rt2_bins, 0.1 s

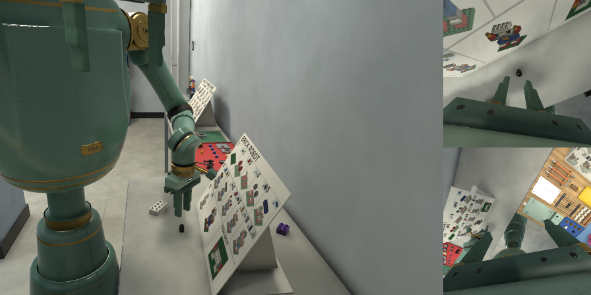R 452 -147 528, 0 0 -100, 0 -100 0, 110. L 275 191 73, -1 0 -100, 6 -100 0, 31. Base. Camera 797 -432 567, -51 79 -34, 83 55 6

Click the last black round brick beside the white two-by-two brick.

0 128 128 128 128 128 128 0 129 127 127 128 128 128 182 128 128 128
